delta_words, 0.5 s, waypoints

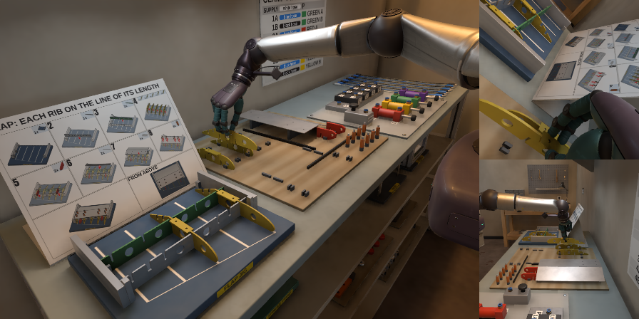R -55 337 856, -12 99 5, -70 -5 -71, 12, tips 15 34 124, 24 61 125, 6 61 125, -10 42 56, -22 41 51. Base. Camera 444, -3 46 89, 100 7 0

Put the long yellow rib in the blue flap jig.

R right 67 up 22 near 163 tipnear 1 close 12t500508498i499497499m500496498r500500500l501500501 B500500500
